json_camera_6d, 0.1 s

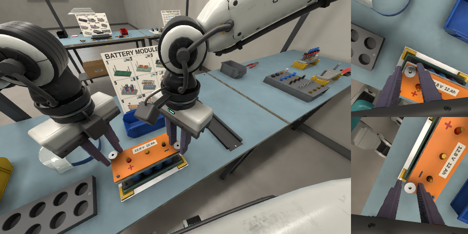R 8 83 347, 0 70 71, -73 -49 48, 33. L -179 106 328, 0 70 71, 48 -63 62, 33. Base. Camera 427, 0 -70 -71
{"right": {"position": [0.008, 0.083, 0.347], "rotation": [-0.682, 0.518, -0.516, -0.731, -0.488, 0.477], "gripper": 0.033}, "left": {"position": [-0.179, 0.106, 0.328], "rotation": [-0.879, -0.340, 0.334, 0.477, -0.627, 0.616], "gripper": 0.033}, "base": [0.000, 0.000, 0.000]}

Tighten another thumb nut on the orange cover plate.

{"right": {"position": [0.008, 0.084, 0.348], "rotation": [-0.242, 0.688, -0.684, -0.970, -0.175, 0.167], "gripper": 0.033}, "left": {"position": [-0.179, 0.105, 0.328], "rotation": [-1.000, 0.017, -0.008, -0.018, -0.714, 0.700], "gripper": 0.033}, "base": [0.000, 0.000, 0.000]}
